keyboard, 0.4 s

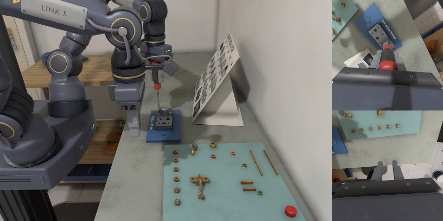R -80 303 487, 0 100 0, -1 0 -100, 24. L -43 317 838, 0 100 1, -72 0 69, 29. Base. Camera 1350, -2 47 88, 100 4 0

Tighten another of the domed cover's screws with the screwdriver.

L> s1 e49 x28
